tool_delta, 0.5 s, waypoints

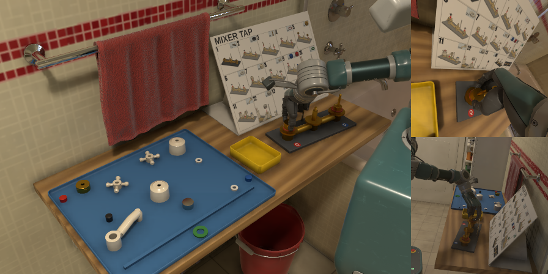R 248 631 981, 0 100 0, 3 0 100, 28, tips 14 25 124, 24 67 125, 6 68 125, -10 43 56, -22 42 51. Base. Camera 698, 0 57 82, 100 -1 0

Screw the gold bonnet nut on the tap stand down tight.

R500501501500500545485t502511497i499496499m500494498r499500500l500500500
